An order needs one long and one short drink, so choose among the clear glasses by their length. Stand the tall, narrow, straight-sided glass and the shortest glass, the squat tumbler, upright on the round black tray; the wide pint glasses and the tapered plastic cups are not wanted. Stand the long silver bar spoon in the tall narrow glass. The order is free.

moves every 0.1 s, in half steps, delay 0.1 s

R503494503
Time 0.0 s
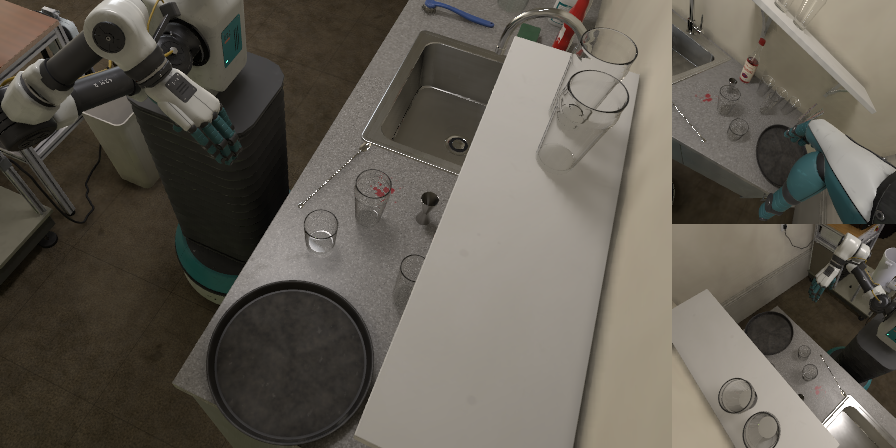C558 R449673397500600500592500460096t515488623i521606624m504606625r487607622l472604602e364675409

R503490503e504502495
R503480503e501490496
R503464503e498470499
R503448505e492448506
R503436505e483420522
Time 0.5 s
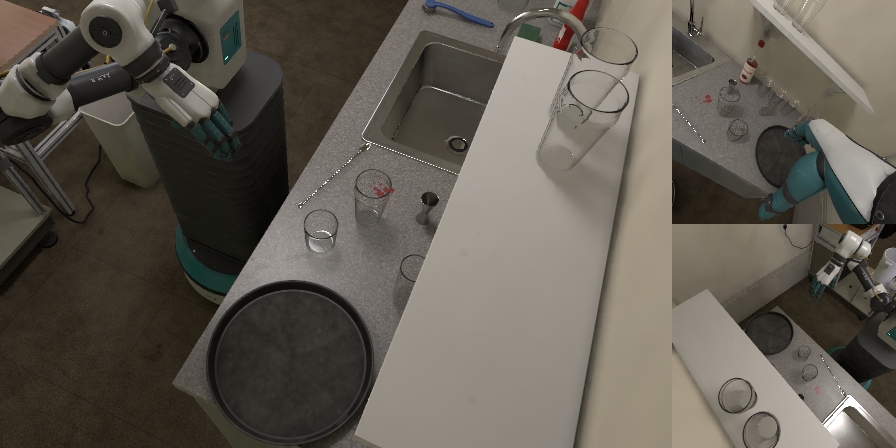C558 R449668398500600500592500460096t515488623i521606624m504606625r487607622l472604602e363669410

R505430504e479404536
R506434502e486414525
R506442502e496440505
R506448502e500460492
R506450500e503464488
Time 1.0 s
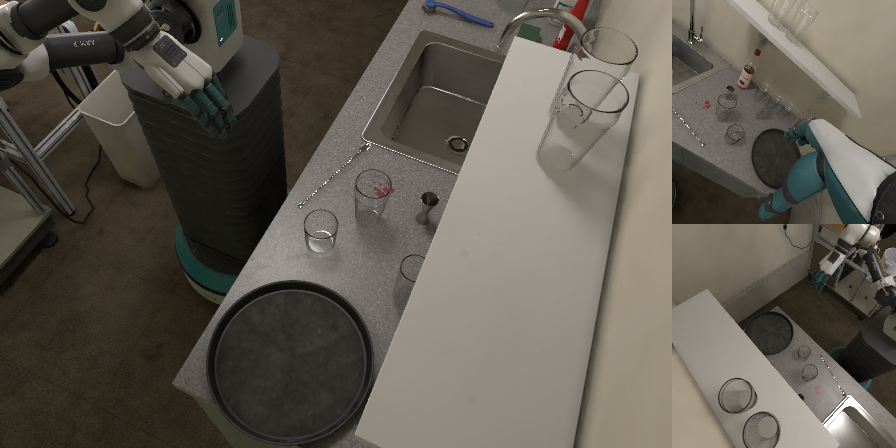C558 R449654398500600500592500460096t515488623i521606624m504606625r487607622l472604602e359648417

R506448500e502458492
R508448502e502456492
R507448504e502456492
R507448504e503460490
R506452502e505472483
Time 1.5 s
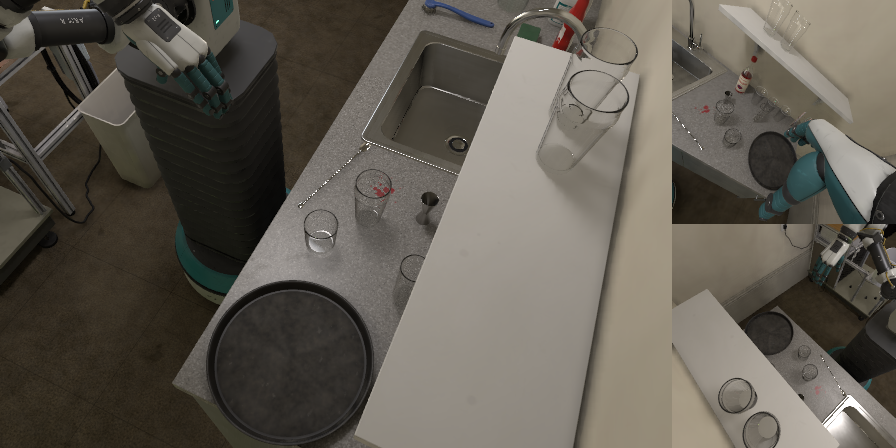C558 R449643398500600500592500460096t515488623i521606624m504606625r487607622l472604602e358636417

R506462500e514496465
R506476500e518514461
Re512516472
hold
hold
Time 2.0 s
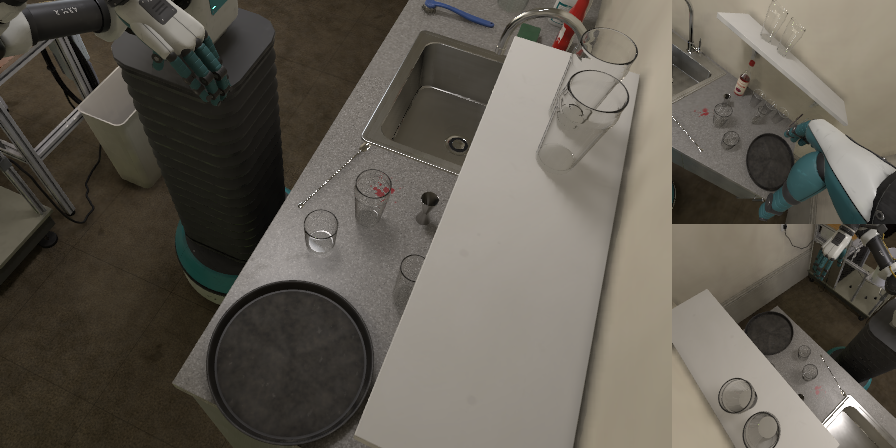C558 R449638397500600500592500460096t515488623i521606624m504606625r487607622l472604602e360635412

R503494505
hold
hold
R508496500
R513502498
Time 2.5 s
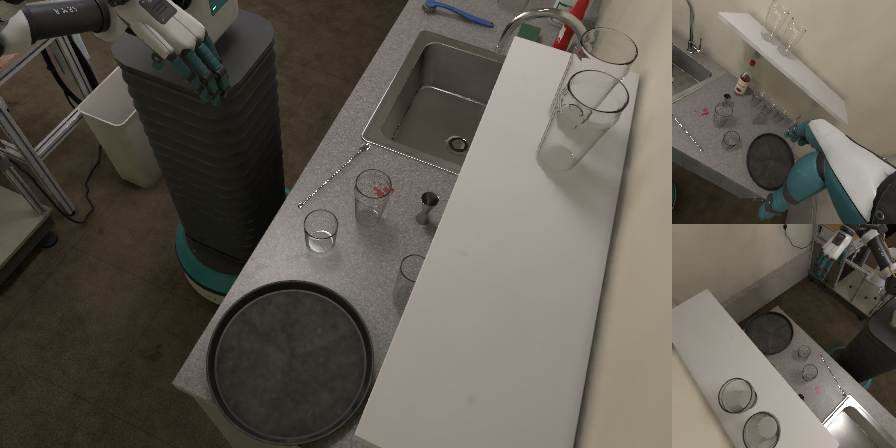C558 R449638398500600500592500460096t515488623i521606624m504606625r487607622l472604602e360634413

R523508494500502500500
R532516489502504501500
R542524485502504501500
R551534482502504499500
R558542481502506499500
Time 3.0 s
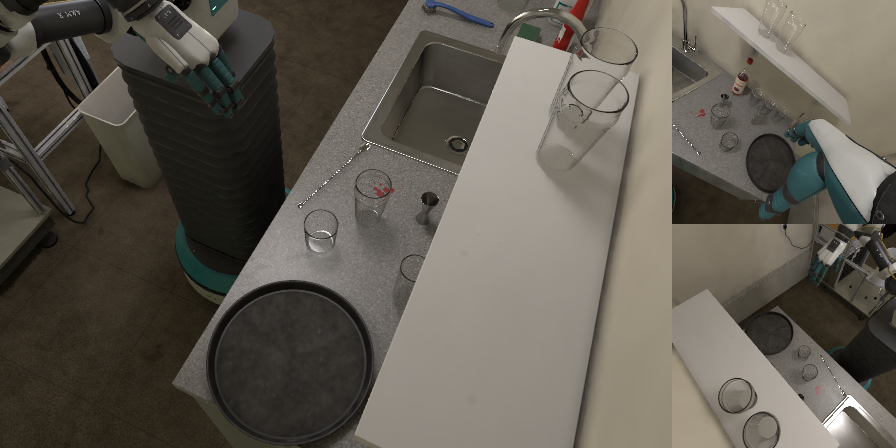C558 R456644395500600501591500458096t515488623i521606624m504606625r487607622l472604602e364636409

R566552480503506497500
R572562481504508495500
R577572485506508493500e562584445
R581580488507510492500e561582455
R581588492509510492500e553580468
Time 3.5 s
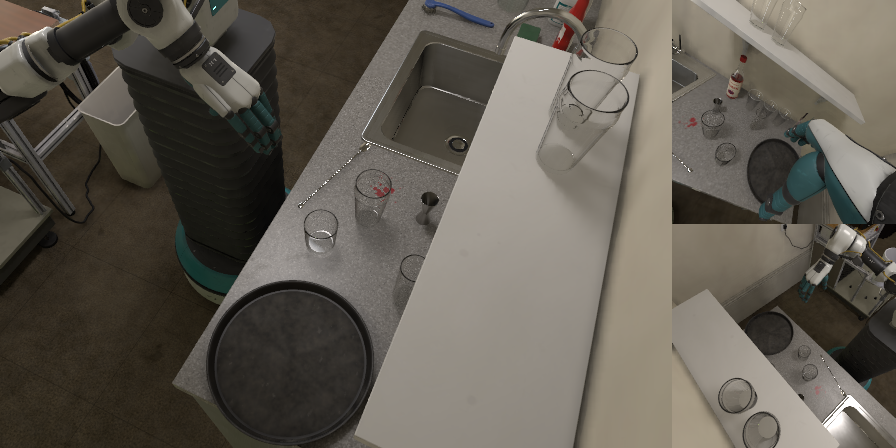C558 R472660390504600506588499452096t515488623i521606624m504606625r487607622l472604602e376650399

R579594500510512488500e556596471
R577598506512514487500e547606480
R573606515513516485500e545612490
R567608522515516484500e537616502
R557606527516518482500
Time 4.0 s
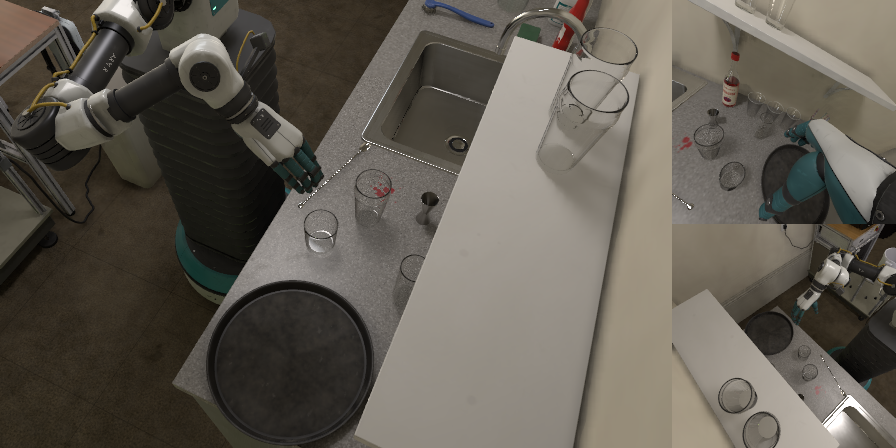C558 R489685392516597516581496442096t515488623i521606624m504606625r487607622l472604602e388675395

R548602527518524480500
R539594524517528478500
R530586519517532478500
R518578516514536479500
R508572515514538479500
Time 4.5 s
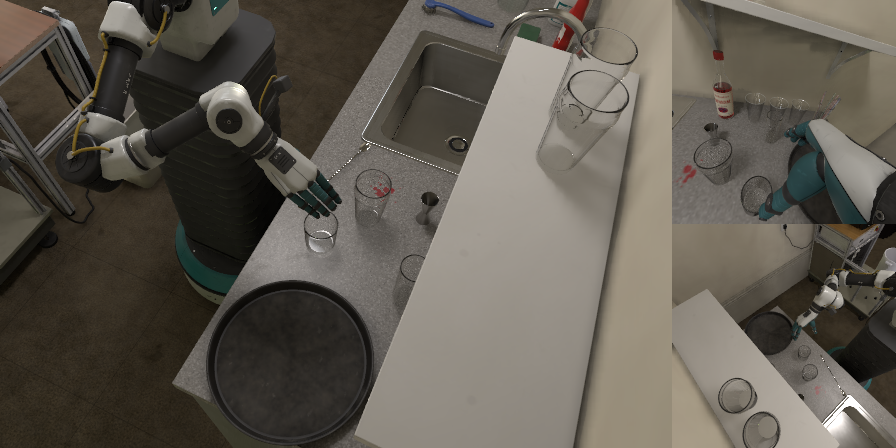C558 R497707397537590523565493424096t515488623i521606624m504606625r487607622l472604602e391704404

R499566516514538479500
R491562516514536481500
R485556516512536481500
R479550515511536482500
R475544514511536484500
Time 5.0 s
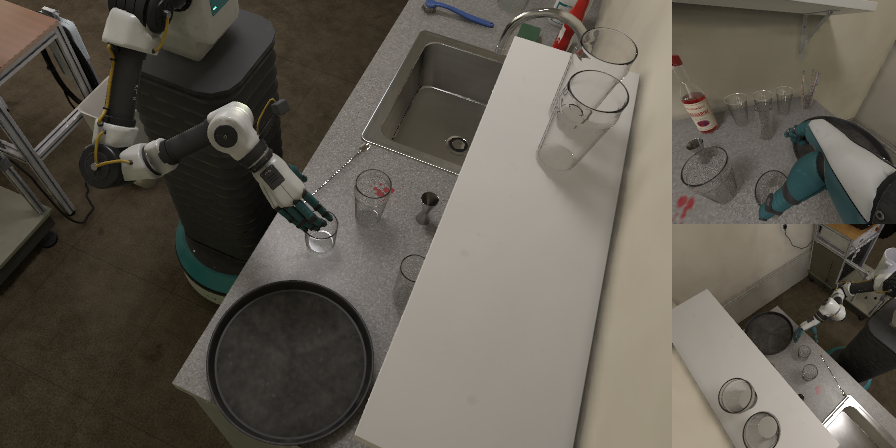C558 R495722400557580519538495408096t515488623i521606624m504606625r487607622l472604602e387724422

R473540513510532488500
R471534512508530488500
R471528512505528489500
R472522511505524491500
R476518510504520495500
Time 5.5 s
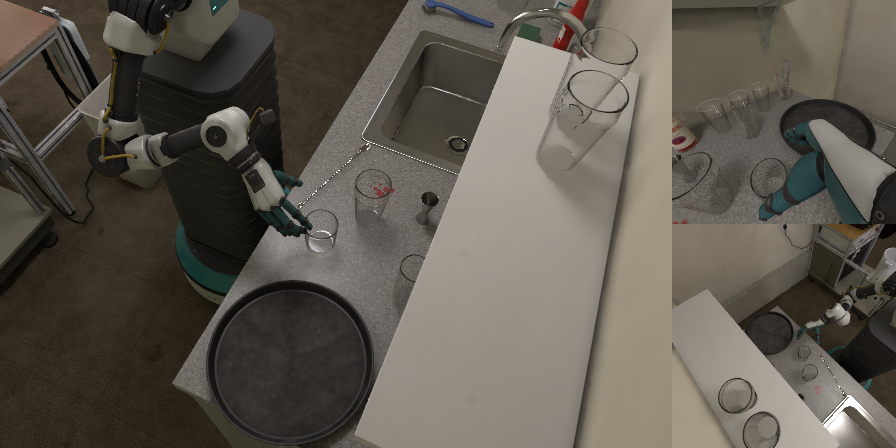C558 R489730402568573508514498401096t515488623i521606624m504606625r487607622l472604602e383733439

R481514507504516495500
R486510506503512497500
R492506506501508498500
R497502503500504500500
hold
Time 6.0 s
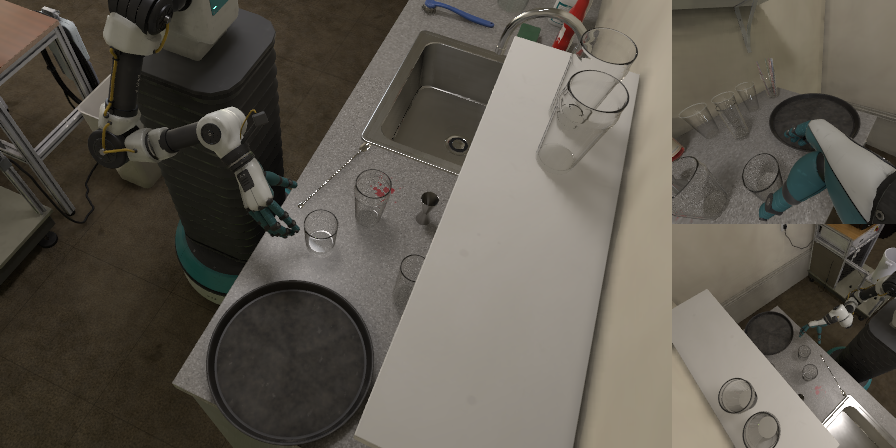C558 R485732402571571503505500400096t515488623i521606624m504606625r487607622l472604602e381735446

hold
R503498503
hold
R506500502
R516516501
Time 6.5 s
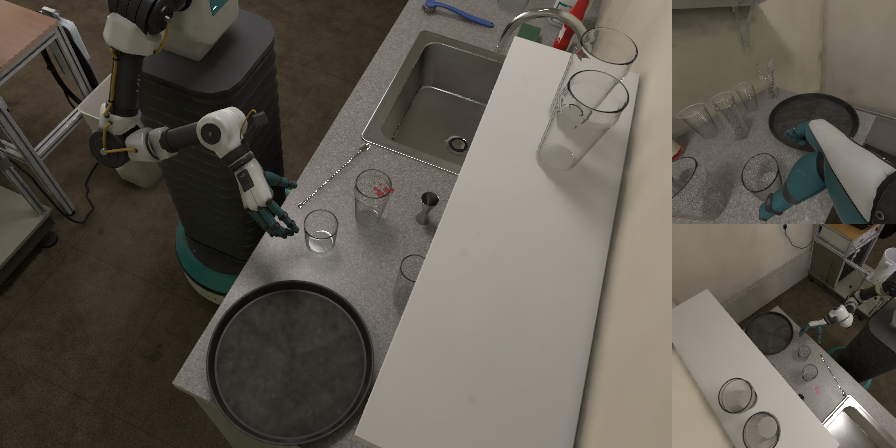C558 R485732402571571503505500400096t515488623i521606624m504606625r487607622l472604602e381735446

R530534498
R540550499
R544554498
R542554500
R537546500
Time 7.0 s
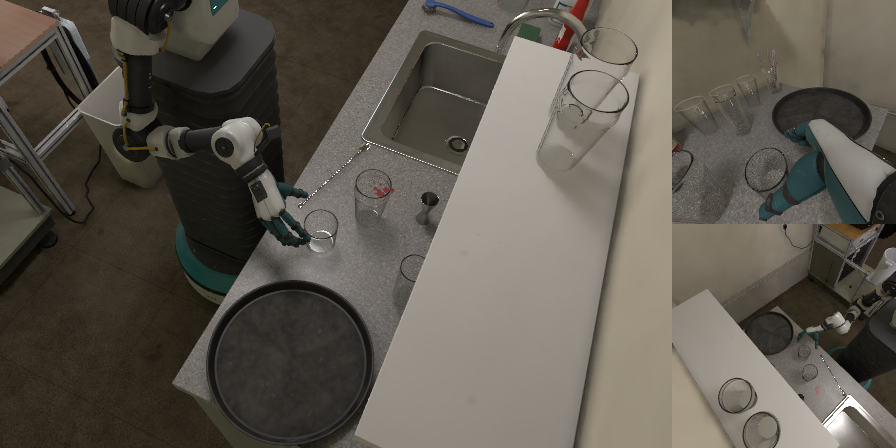C558 R493743402570571503505500400096t515488623i521606624m504606625r487607622l472604602e392742459

R532540503
R528532504
R522526502
R516518503
R510510503
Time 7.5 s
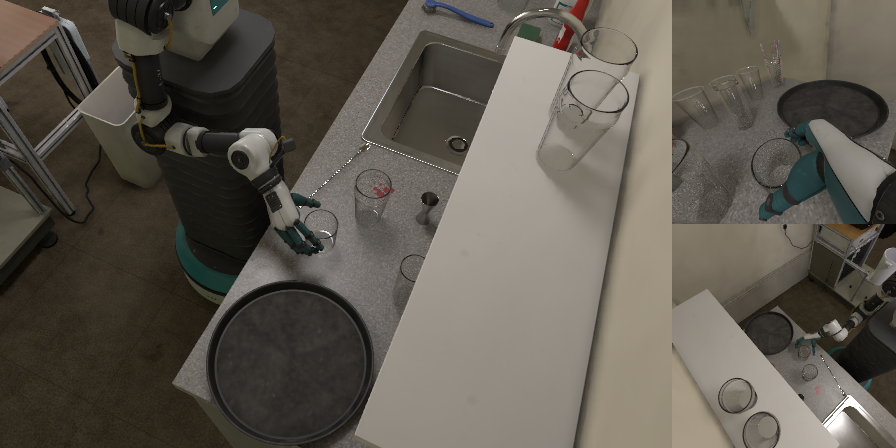C558 R499751402570571503505500400096t515488623i521606624m504606625r487607622l472604602e398744465

hold
hold
Rt500506501i500494501m500493500r500493500l500495503
Rt500511501i500488501m500488500r500488500l500491505
Rt500512501i500486501m500488500r500488500l500491504
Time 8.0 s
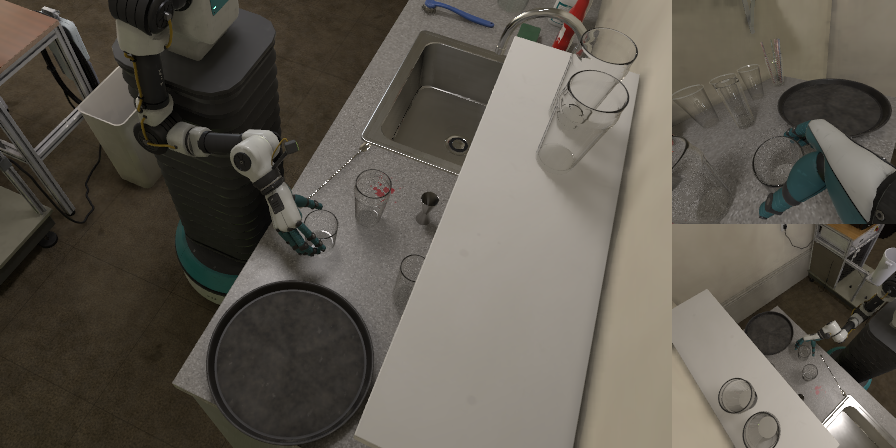C558 R499752402571571503505500400090t515494624i521599626m504600625r488600622l472600605e399744465

Rt500513500i500488500m500488500r500488500l501490504
Rt500512500i500498500m500488500r500488500l501492503
Rt500501500m500501500r500495500l500496502
Rt500509501i500496501m500502500
Rt501517501i500490501m500499500r500502500
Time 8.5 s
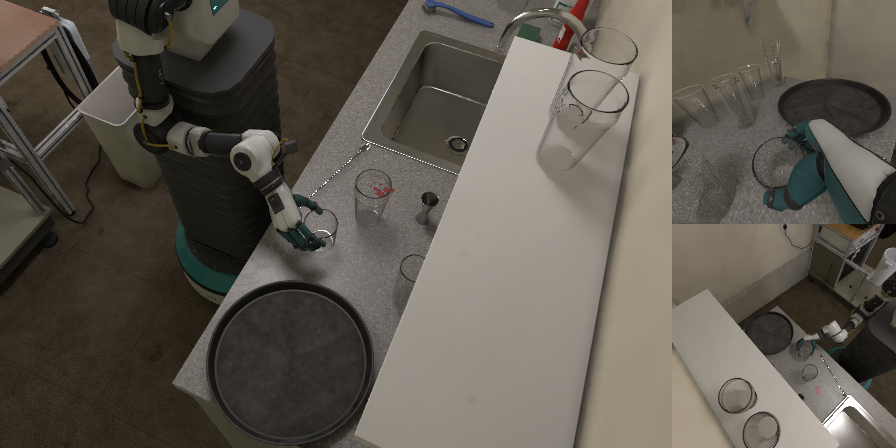C558 R499752402570571503505500400075t515502624i521592626m504592625r488587622l472590609e399744465

Rt501520500i500489501m500496500
Rt501519499i499487500m500494499r500499500l500499500
Ri499486500
Rm500494500
Rm500495500
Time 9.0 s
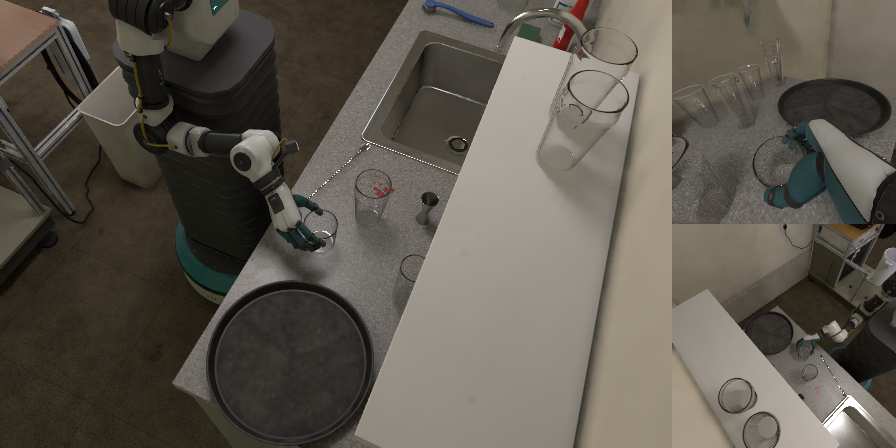C558 R499752402570571503505500400071t515505625i521592626m504591625r488587622l472589609e399744465

hold
hold
hold
R501494502
hold
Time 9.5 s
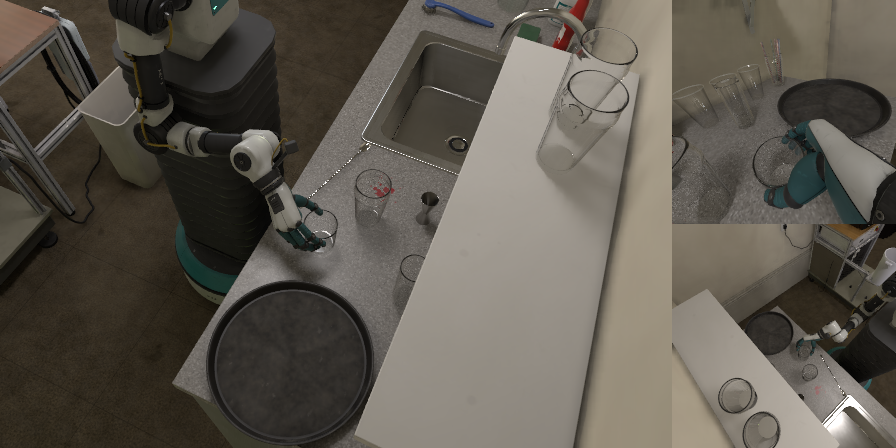C558 R499752402570571503505500400071t515505625i521592626m504591625r488587622l472589609e399744465

hold
R501492502
R501476502
R502458499
R505434483500506500500
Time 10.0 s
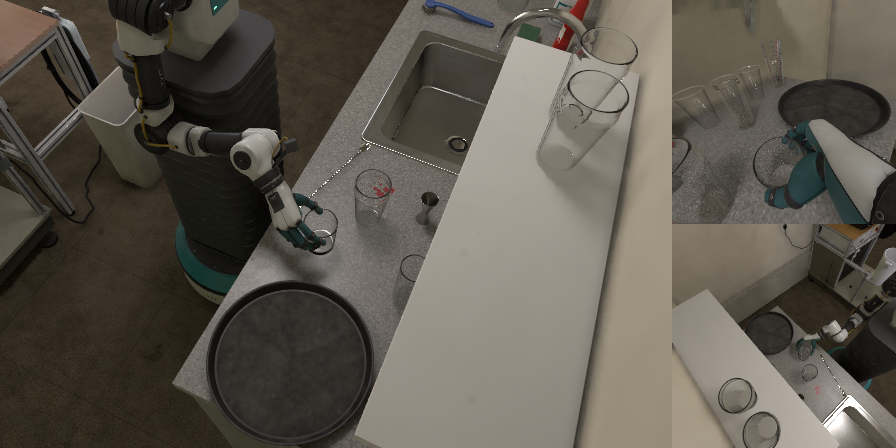C558 R499749402570571503504500400071t514505625i521591626m504591625r487587622l472589609e400744464

R509424461500510500500
R514430429500518500500t502519499i500488500r500497500
R517446405500522500500
R518462389500526500500
R515470384498528499500
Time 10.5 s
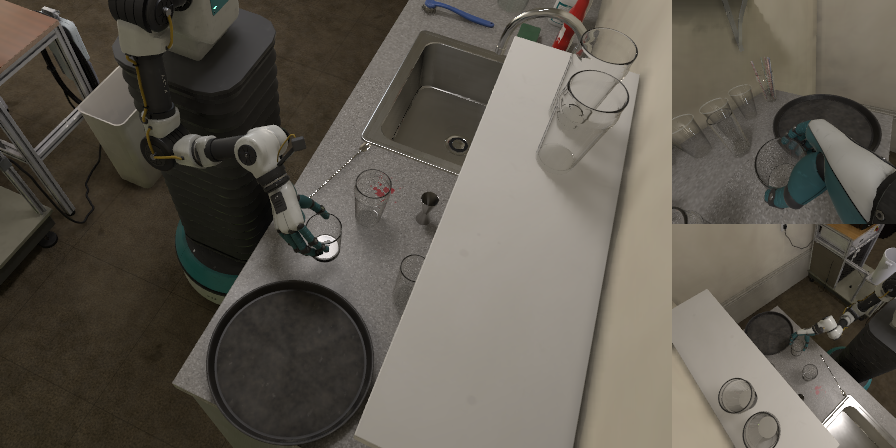C558 R503735384570571494491501400071t514505624i521590625m503591625r487586622l472589609e409740446

R511476384498530499500
R506480385498528499500
R503486388500526500500
R500494392500524500500
R497506401500522500500
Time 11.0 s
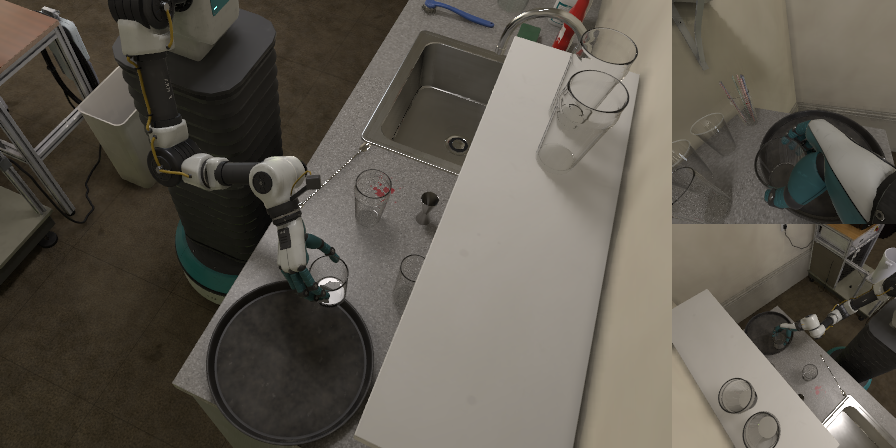C558 R505732356567571479469501405071t514505624i521590625m503591625r487586622l472589609e418732431

R497520416498520501500
R498540441498514501500
R499552466498508499500t503519499i499489500m501495500
R500556487500504500500
R498550499
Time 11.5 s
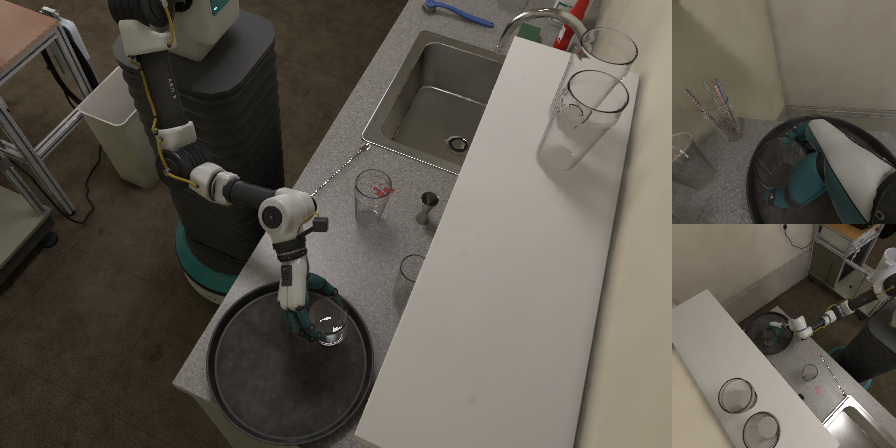C558 R505742342565571472460500408071t516505625i521591625m504591625r487586622l472589609e423730428

R499540504
R499530504
R499516504
hold
hold
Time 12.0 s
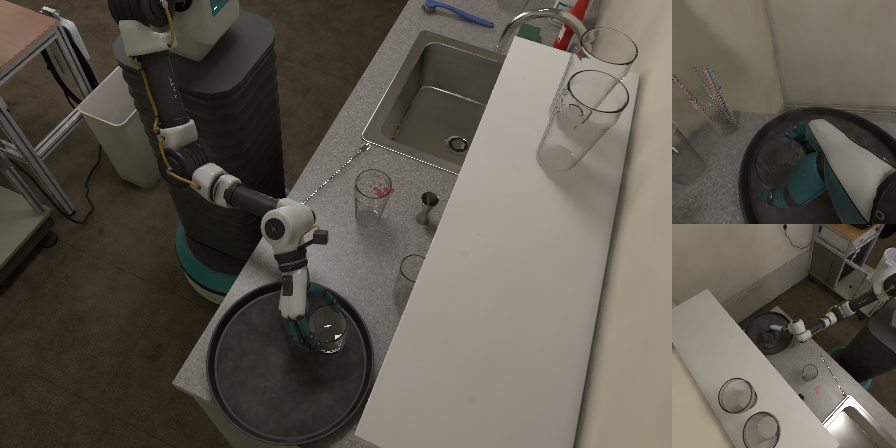C558 R505749342564571472459500409071t516505625i521591625m504591625r487586622l472589609e424731430

hold
Rt500519500
hold
R497492503
hold
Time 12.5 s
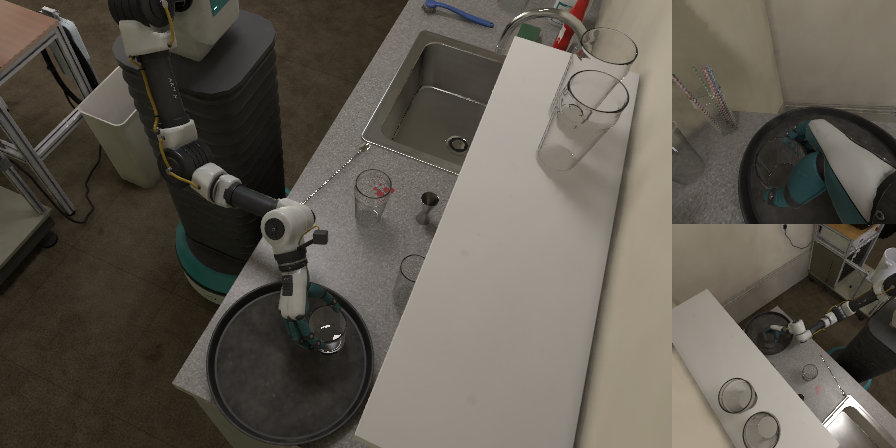C558 R505749342564571472459500409071t515505625i521591625m504591625r487586622l472589609e424731430

hold
hold
hold
R499498504
R499502504
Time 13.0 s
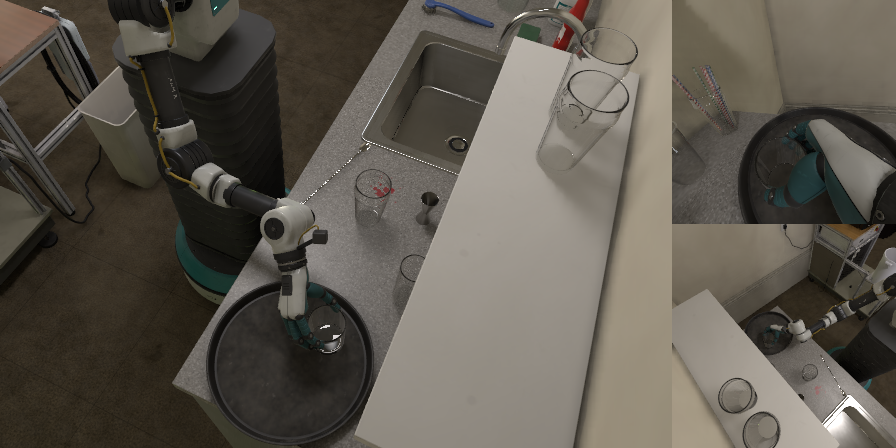C558 R505749342564571472459500409071t515505625i521591625m504591625r487586622l472589609e423731430

R499506504
R498506501
R498504501
R499494504
hold
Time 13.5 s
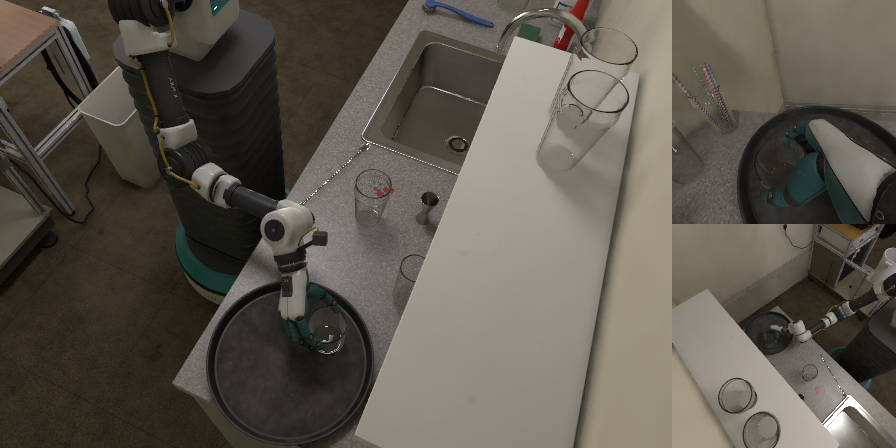C558 R505751342564571471459500409071t516505625i521591625m504591625r487586622l472589609e423731430

hold
hold
hold
hold
Rt500514500i499491501m500496500r501499500
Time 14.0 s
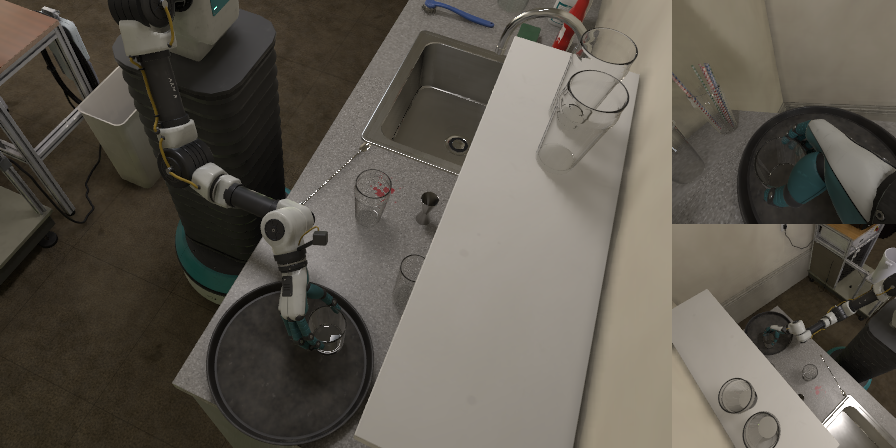C558 R505750342564571472459500409071t515505625i521591625m504591625r487586622l472589609e423731430

R498496501t500505500i500497500m500499500r500499500
Rt500499500i500501500m500501500r500501500l500501500
Rt500497500i500503500m500503500r500503500
Rt500496500i500505500m500505500r500506500l500504499
Rt500485498i500512499m500515500r500517500l501511495
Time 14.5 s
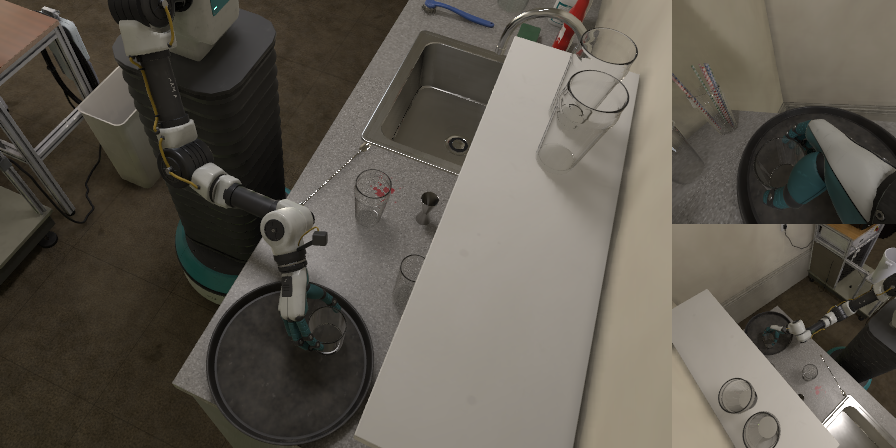C558 R505750342564571472459500409078t515501625i521595625m504594625r487589622l472590609e423731430

R499496504i500509499m500513500
Ri500507499l500508496
Rr500505500l499507496
Rr500503500
hold
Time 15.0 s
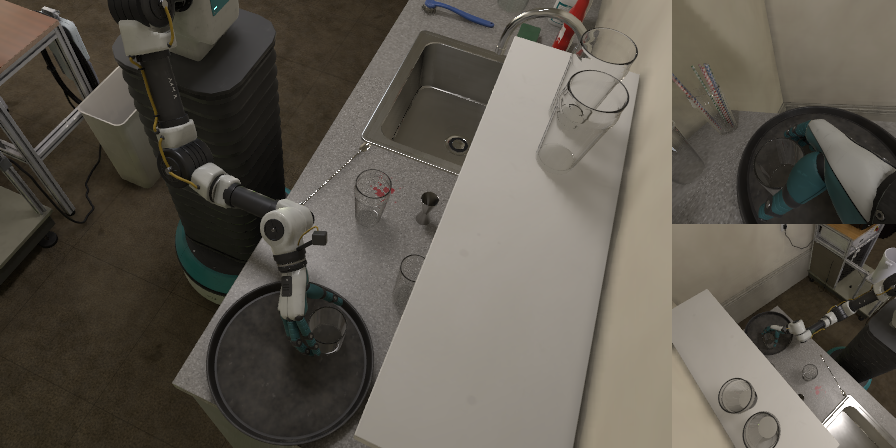C558 R505750342564571471459500409096t515487623i521606624m504607625r487606622l473600604e423731430

hold
hold
hold
hold
hold
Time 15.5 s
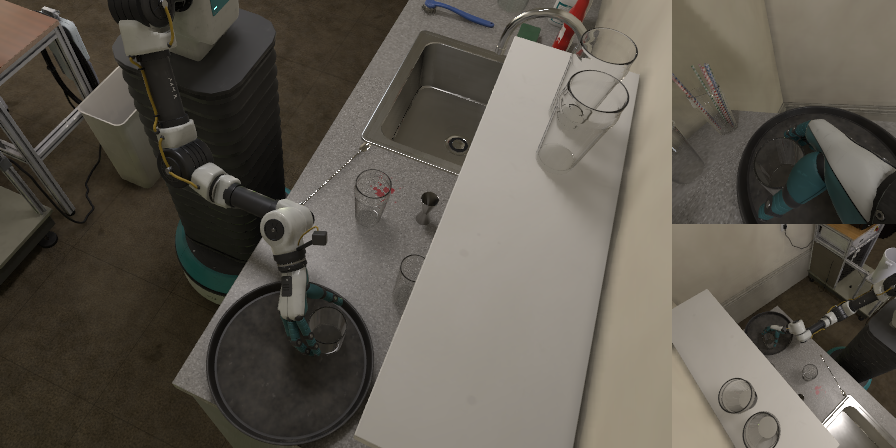C558 R505750342564571472459500409096t515487623i521605624m504607625r487606622l473601604e423731430

R497476503
R494452505
R493424508498500499500
R496410513498500501500
R512400524493496504500
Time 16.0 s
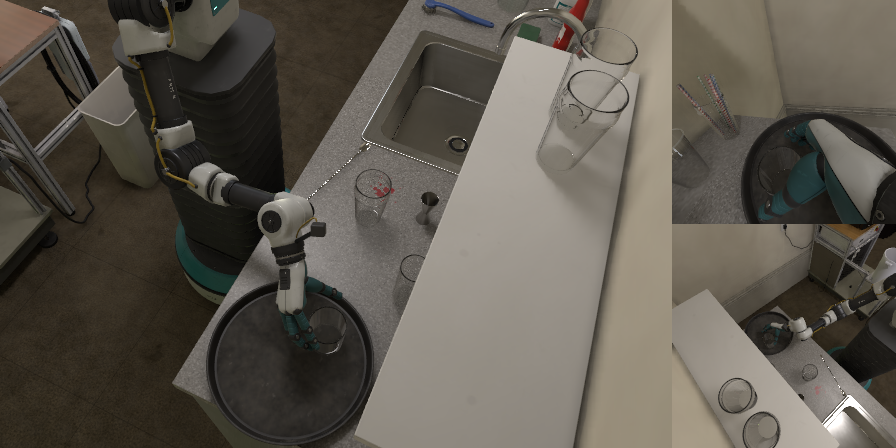C558 R504739343564571471459499409096t515487623i521605624m504607625r487606622l473601604e422730428

R529404538492494506500
R551418554494490505500
R563432562497490503500
R574446569501488502500
R575452572504486501500
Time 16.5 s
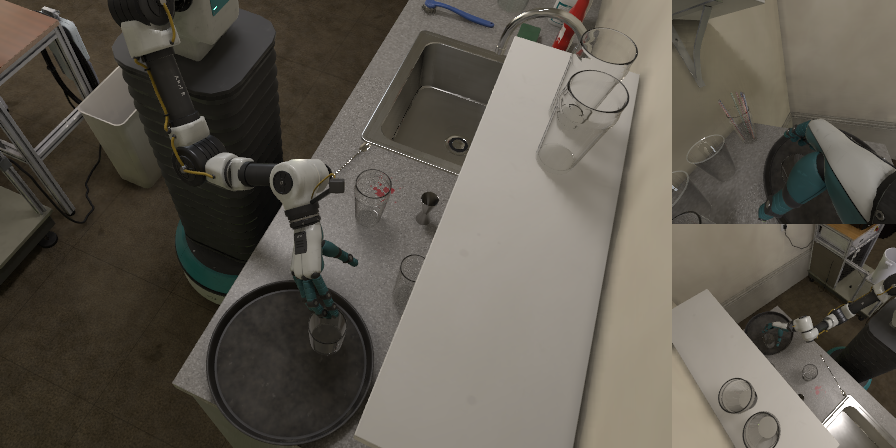C558 R515721355564572473466495406096t515487623i521605624m504607625r487606622l473601604e436729433

R574460569506486502500
R568468566507486504500
R563482556507486506500
R557494546506488508500
R547508530506490508500
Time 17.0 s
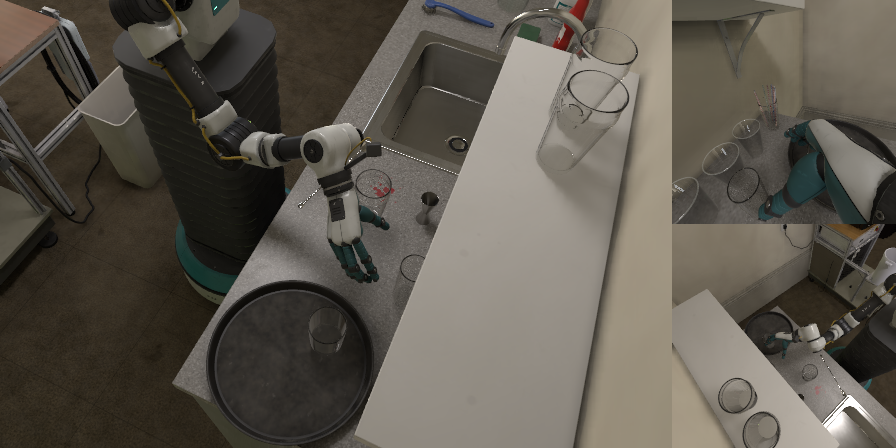C558 R531716369563576484477499403096t515487623i521605624m504607625r487606622l473601604e452725442

R536516519
R520512510
hold
R499496502500500500500
hold
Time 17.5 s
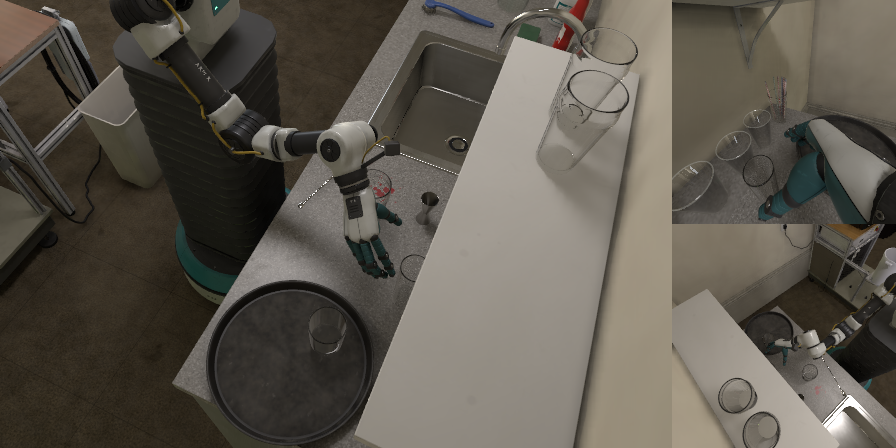C558 R536719372562577487479500402096t515487623i521605624m504607625r487606622l473602604e456724444

hold
R510514501t500503501i500498501m500497500r500498500l499501500
R521532498t500506502i500496501m500495500r500495500l499499501
R533550495i500496501
R537556494t500505501i500501500m500501500
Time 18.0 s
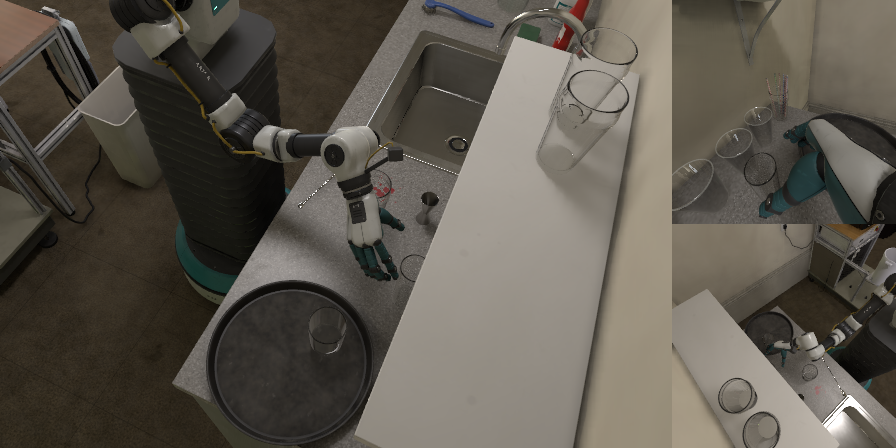C558 R539724371562578487479500402094t515492624i521599626m504602625r487602622l472601604e457723445

R537556494t500510502i500501500m501500500
R533550495t500501500i500504499m500499500
R526540497t500507501i500498500m500495500
R521534498t500495499i500500499m500498500
R517526499t500503500i500499500m500499500
